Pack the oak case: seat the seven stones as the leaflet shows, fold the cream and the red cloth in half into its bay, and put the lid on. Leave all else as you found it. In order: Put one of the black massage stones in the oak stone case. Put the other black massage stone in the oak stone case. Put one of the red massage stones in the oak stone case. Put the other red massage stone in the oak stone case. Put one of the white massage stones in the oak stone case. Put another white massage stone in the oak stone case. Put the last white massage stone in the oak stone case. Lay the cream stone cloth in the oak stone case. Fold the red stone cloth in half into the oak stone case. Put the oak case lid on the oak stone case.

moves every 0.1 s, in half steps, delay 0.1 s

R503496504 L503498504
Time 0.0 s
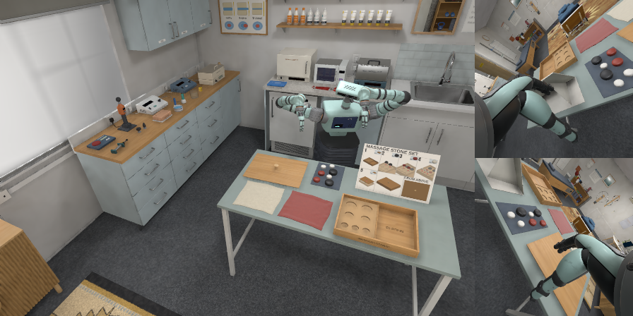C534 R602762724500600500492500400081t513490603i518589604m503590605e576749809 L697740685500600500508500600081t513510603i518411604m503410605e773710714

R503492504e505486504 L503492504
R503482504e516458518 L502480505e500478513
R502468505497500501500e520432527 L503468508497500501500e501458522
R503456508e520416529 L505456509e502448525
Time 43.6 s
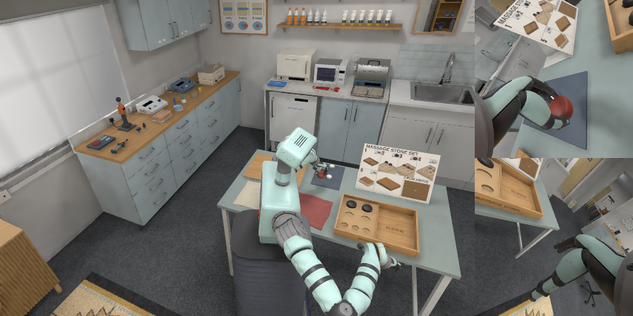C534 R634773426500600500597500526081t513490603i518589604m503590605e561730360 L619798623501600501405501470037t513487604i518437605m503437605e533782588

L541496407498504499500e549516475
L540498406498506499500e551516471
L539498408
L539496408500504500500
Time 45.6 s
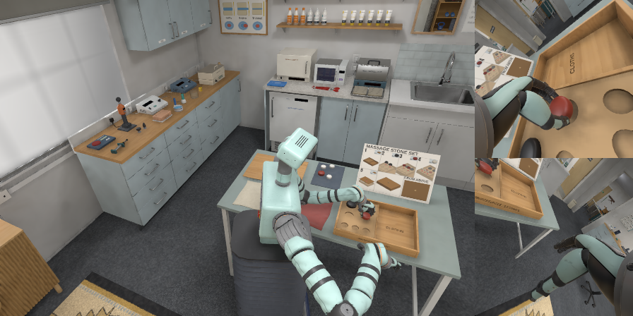C534 R634773426500600500597500526081t513490603i518589604m503590605e561730360 L662804535500600500402500482037t513487604i518437605m503437605e573787558

hold
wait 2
L495498497
hold
hold
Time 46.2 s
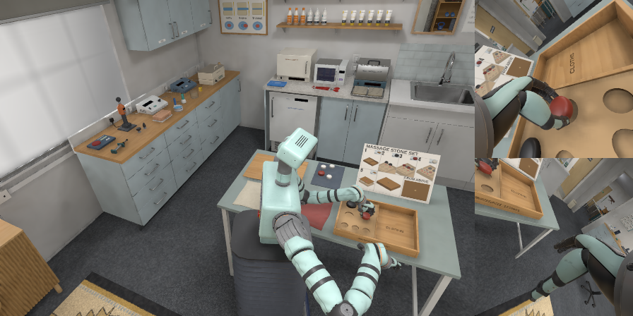C534 R634773426500600500597500526081t513490603i518589604m503590605e561730360 L661804535500600500402500482037t513487604i518437605m503437605e573787559

hold
L501512498
L504526497
L501526498
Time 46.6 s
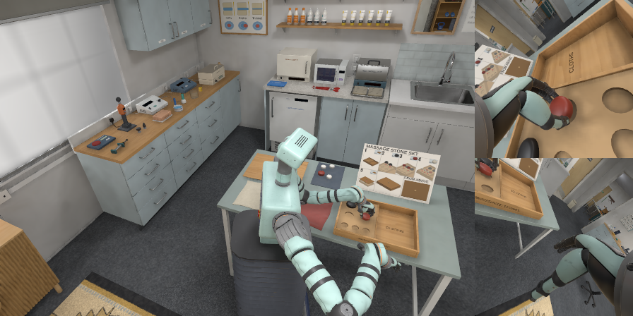C534 R634773426500600500597500526081t513490603i518589604m503590605e561730360 L662807535500600500402500482037t513487604i518437605m503437605e573787559

L496518498
L496508498
hold
hold
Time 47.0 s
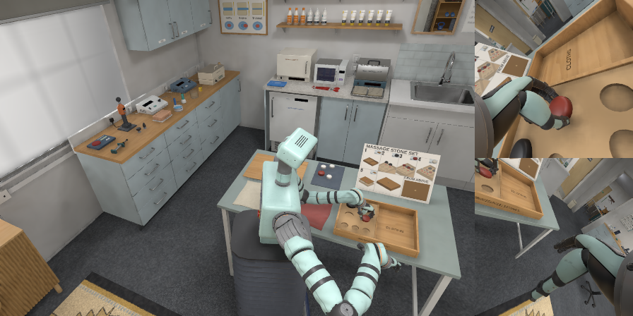C534 R634773426500600500597500526081t513490603i518589604m503590605e561730360 L662810535501600500402500482037t513487604i518437605m503437605e572787560

hold
Lt501487498i499509498m501505498
L496498498t500496500i500503500m500502500
Lt500501500i500499500m500499500
Lt500501500i500499500m500498500
Lt500501500i500498500m500498500
L496492498t500502500i500498500m500497500
L496466500t500505500i500493500m500494500
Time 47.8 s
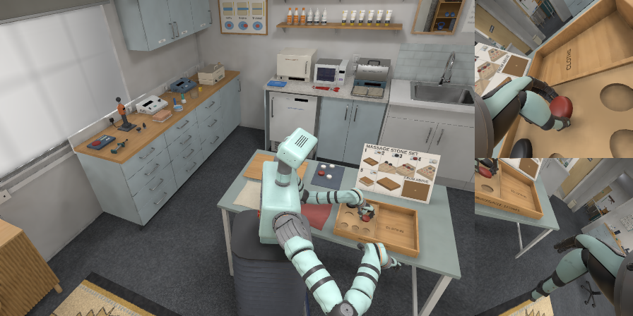C534 R634773426500600500597500526081t513490603i518589604m503590605e561730360 L662810535500600500402500482042t513489605i518435606m503435605e572787560

L494442508t500508500i500491500m500491500
L484446539t500505500
L473460571501500503500
L468478593i499499500e484492563
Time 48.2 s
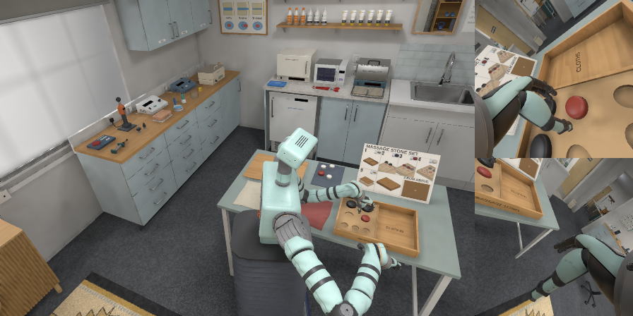C534 R634773426500600500597500526081t513490603i518589604m503590605e561730360 L660800541500600500402500482057t513496605i518426606m503426605e573787560

L467492599
L466498601
L466498601
L467498599
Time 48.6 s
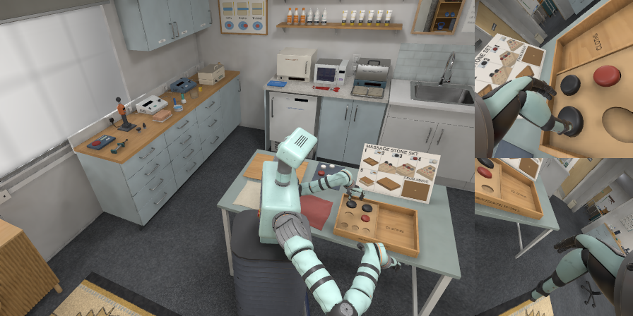C534 R634773426500600500597500526081t513490603i518589604m503590605e561730361 L653798564500600500402500482058t513496605i517426606m503426605e565786573

L467500599
L466498601
L466498601
L465498598500500500500
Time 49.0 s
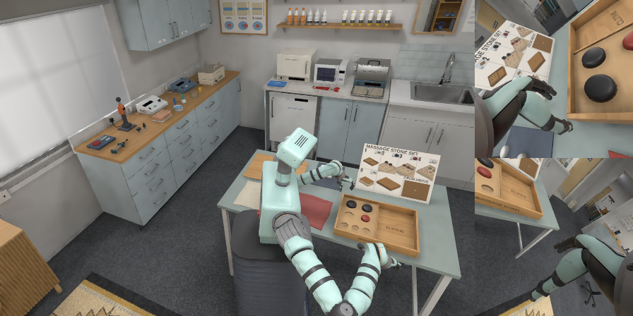C534 R634773426500600500597500526081t513490603i518589604m503590605e561730360 L646798586500600500402500482058t513496605i517426606m503426605e555783586

L465498598
L466498601
L467498599
L465500598
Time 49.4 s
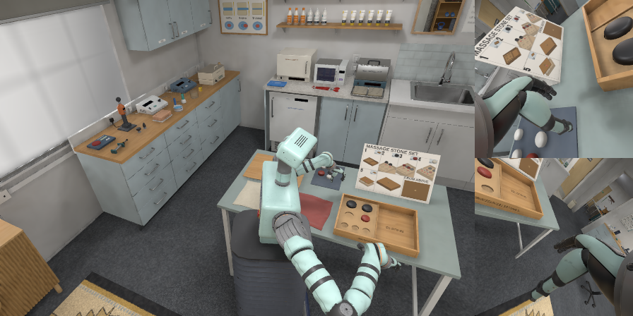C534 R634773426500600500597500526081t513490603i518589604m503590605e561730360 L639798609500600499402499482058t513496605i517426606m503426605e546777596

L465500598e499478526
L467498599e507478523
L467498599e513474524
L465500598e520474523
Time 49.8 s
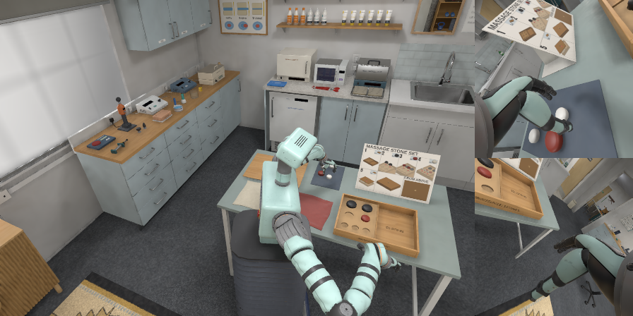C534 R634773426500600500597500526081t513490603i518589604m503590605e561730360 L633798632500600499402499482058t513496605i517426606m503426605e541772602

L466510592
L476532561
L487550527
L493536506
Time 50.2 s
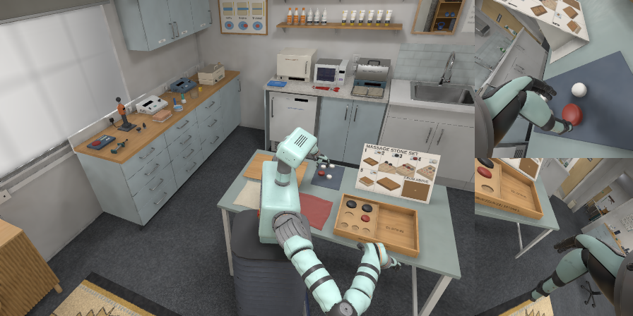C534 R634773426500600500597500526081t513490603i518589604m503590605e561730360 L627803649500600499402500482058t513496605i517426606m503426605e541768606

L497510496
hold
L497498496
hold
L497502496t500498500i500501500m501503500
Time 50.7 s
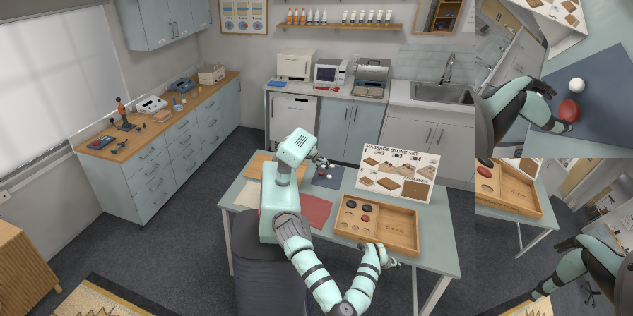C534 R634773426500600500597500526081t513490603i518589604m503590605e561730360 L627806649500600500402499482058t513496605i517426606m503426605e542770605

L498516495501500498500t500495500i500504500m501505500
L496532494m500505500
L495532496t500496500i500504500m500505500
L497524496t500496500i500504500m500505500
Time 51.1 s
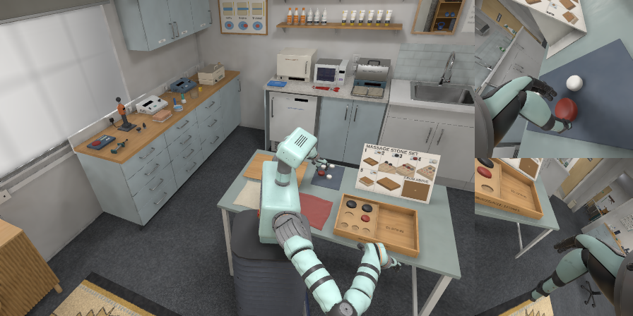C534 R634773426500600500597500526081t513490603i518589604m503590605e561730360 L627811649500600500402500482051t513493605i517429606m504430605e542771603

L497512496t500496500i500504500m500505500
Lt500496500i500504500m500505500
Lt500496500i500505500m500501500
Lt500496500i500505500
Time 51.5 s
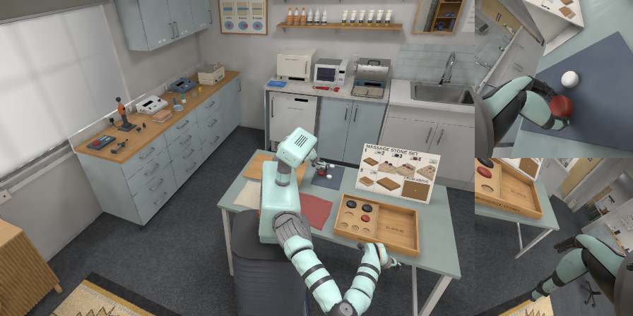C534 R634773426500600500597500526081t513490603i518589604m503590605e561730360 L627814649500600500402500482043t513489605i517433606m504434606e543772602

Lt500498500i500502500m500502500
Lt500492499i500505499m500505499
Lt501489498i500507498m500506498
L497494496
L497466496t501488498i500508499m500506499
L498436490
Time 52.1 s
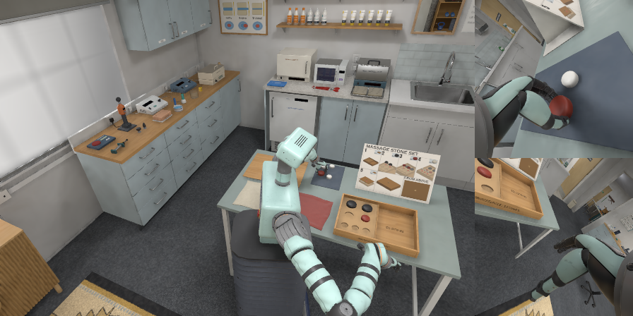C534 R634773426500600500597500526081t513490603i518589604m503590605e561730360 L627814649500600500402500482039t513487605i518436605m503436605e542772602

L500424467500502500500e512486512
L505428438t500486498i500508499
L509454414500504500500t500484497i500509498m500506498
L512480398t500482497i499510498
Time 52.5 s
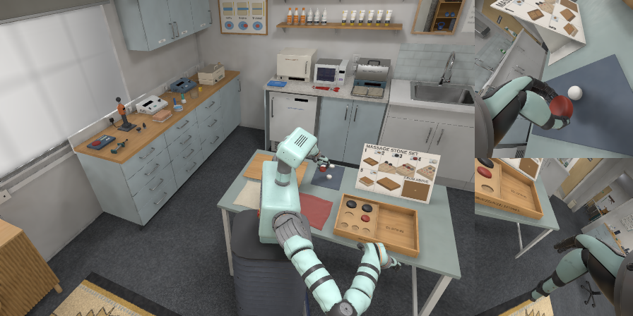C534 R634773426500600500597500526081t513490603i518589604m503590605e561730360 L628800643500600501402500483038t513487604i518436605m503437605e539770605

L511494391498504499500e514524475
L512498389498504499500e520528472
L514498390498504499500e525526474
L512498389500506500500e530522474
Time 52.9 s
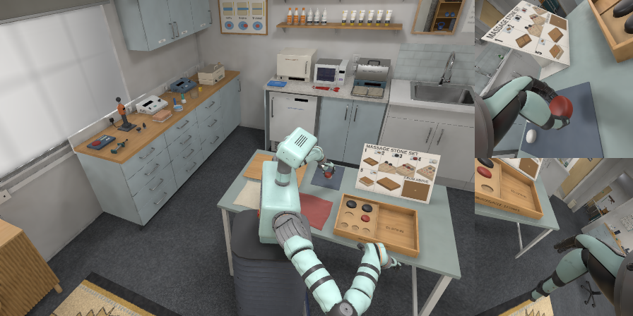C534 R634773426500600500597500526081t513490603i518589604m503590605e561730360 L631798623500600501401501485038t513487604i517436605m503437605e537774600

L512498389e532522473
L511498391497504501500e536522470
L511498391497504501500e539522468
L513498391498504499500e544522463
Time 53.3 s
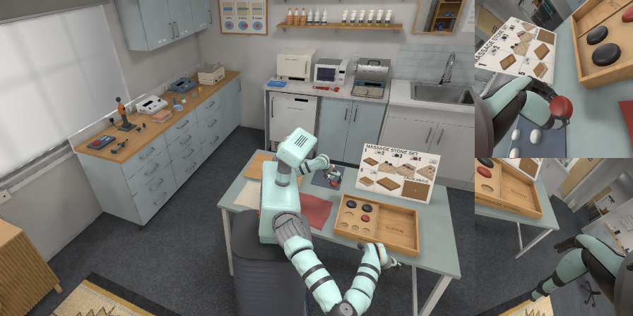C534 R634773426500600500597500526081t513490603i518589604m503590605e561730360 L634798597500600501401500488038t513487604i517436605m503437605e540780593

L513498391498506499500e545522459
L512498389
L511498391500504500500
L511498392500504500500
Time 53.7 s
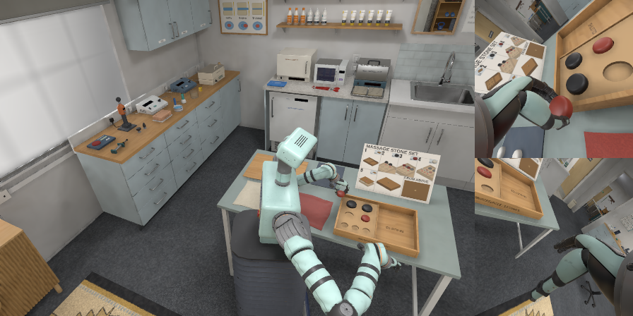C534 R634773426500600500597500526081t513490603i518589604m503590605e561730361 L637798576501600500400501491038t513487604i517436605m503437605e547785584

L511498391500506500500
L511502397
L506524426
L502544457499502502500
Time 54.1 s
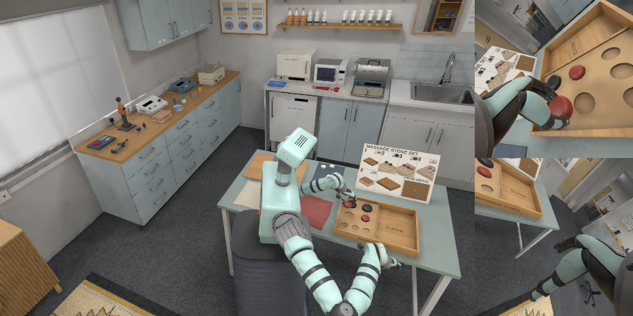C534 R634773426500600500597500526081t513490603i518589604m503590605e561730361 L641798550501600501400501494038t513487604i517436605m503437605e555789571

L500532482
L496510494498502499500
hold
hold
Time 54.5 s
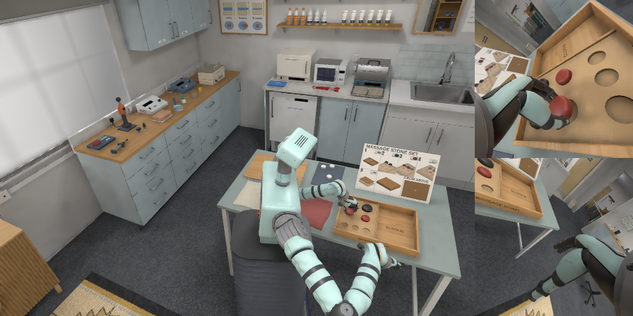C534 R634773426500600500597500526081t513490603i518589604m503590605e561730361 L642804544500600500400500495038t513487604i517436605m503437605e554790569

L499512497
L501524498
L501524498
L498518499
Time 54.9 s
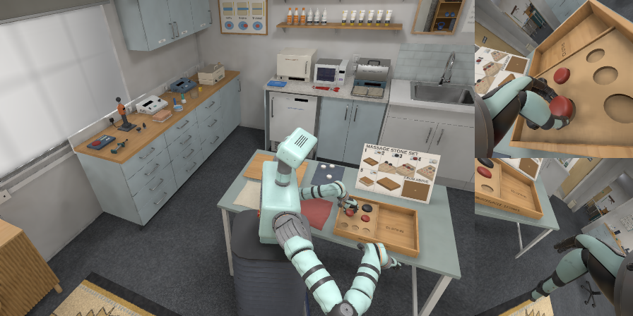C534 R634773426500600500597500526081t513490603i518589604m503590605e561730361 L642807544500600500400500495038t513487604i517436605m503437605e553790570

L496508498
hold
hold
Lt501491499i500505500m501503500
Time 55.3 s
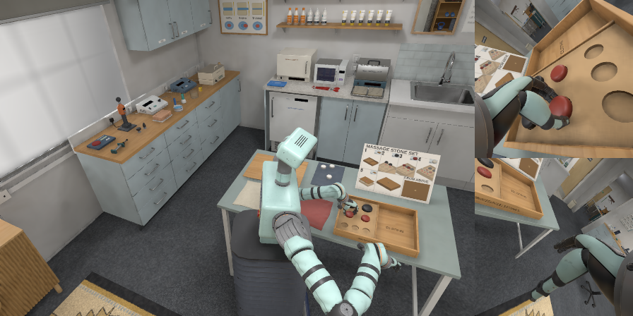C534 R634773426500600500597500526081t513490603i518589604m503590605e561730361 L642810544500600500400500495038t513487604i517436605m503437605e553790571

Lt501500500i500501500m500501500
Lt500501500i500499500m500499500
Lt500501500i500499500m500498500
L497496496t500501500i500498500m500497500
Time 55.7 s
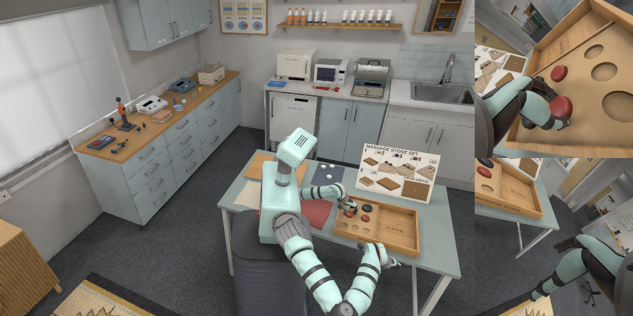C534 R634773426500600500597500526081t513490603i518589604m503590605e561730361 L642810544500600500400500495041t513489605i517435605m503436605e553790571

L497490496t500502500i500497500m500497500
L497468501t500506500i500494500m500493500
L498444510t500504500
L495444540
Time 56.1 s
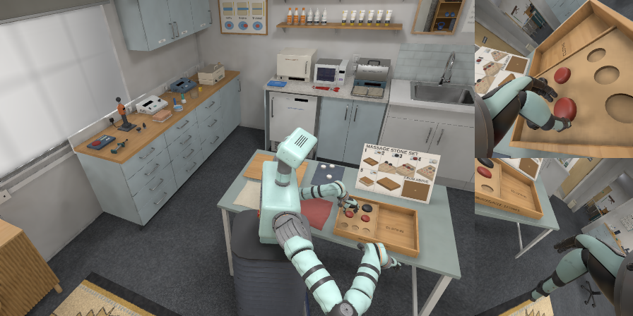C534 R634773426500600500597500526081t513490603i518589604m503590605e561730361 L642805545500600500400500495050t513492605i518430605m503430606e554790570

L495458573
L494478594
L492492602
L491498604
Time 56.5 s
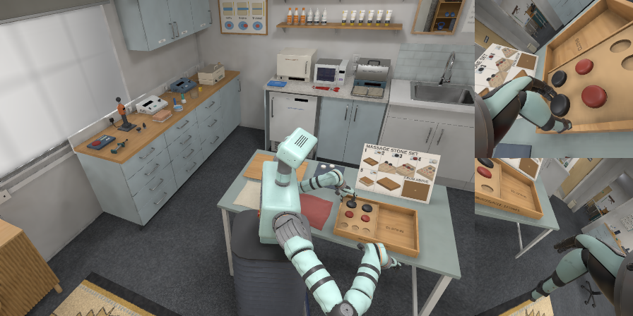C534 R634773426500600500597500526081t513490603i518589604m503590605e561730361 L641798562500600500400500496053t513493605i518428605m503428605e554787577

L492498602
L492498602
L492498602
L492498602
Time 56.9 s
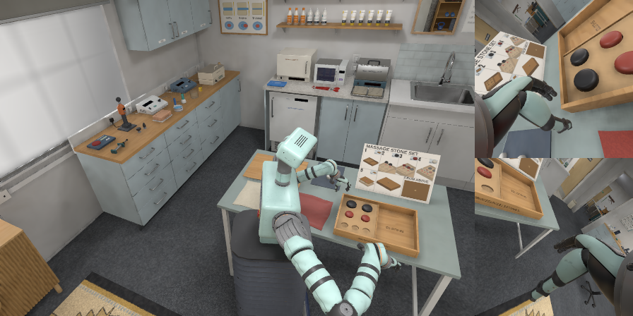C534 R634773426500600500597500526081t513490603i518589604m503590605e561730360 L640798585500600500400500496053t513493605i517428605m503428605e548782590

L491498604502498501500
L493498605e511476529
L492498602e516478523
L492498602e519476525
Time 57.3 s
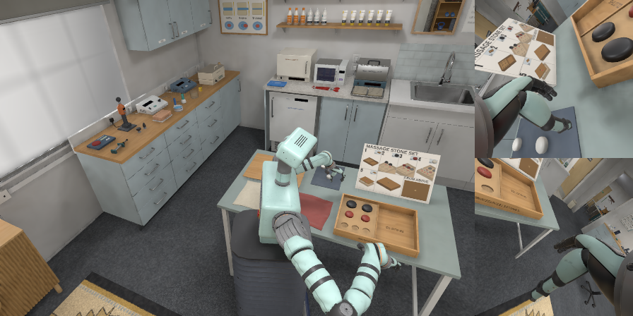C534 R634773426500600500597500526081t513490603i518589604m503590605e561730360 L639798609499600500400499495053t513493605i517428605m503428605e545775598

L492498602e527474523
L493502600
L492510593
L493532563
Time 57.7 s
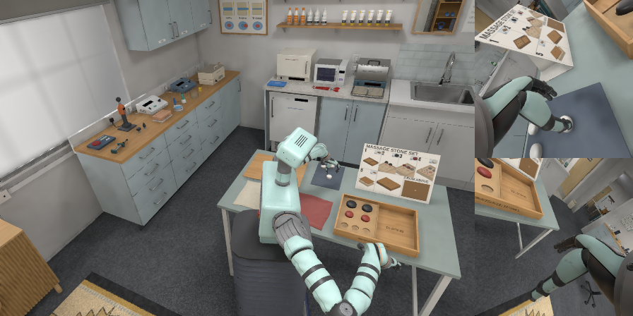C534 R634773426500600500597500526081t513490603i518589604m503590605e561730360 L638798632500600499400500495053t513493605i518428605m503428605e546770604

L495548529
L496536505
hold
hold
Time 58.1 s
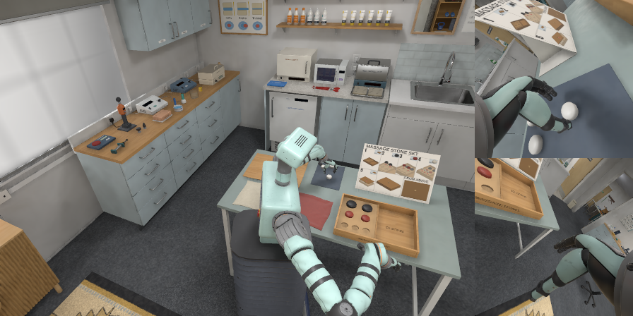C534 R634773426500600500597500526081t513490603i518589604m503590605e561730360 L638806638500600500400499495053t513493605i518428605m503428605e548770604

hold
hold
hold
L499518497501500498500t500495500i500505500m500505500
L499536497
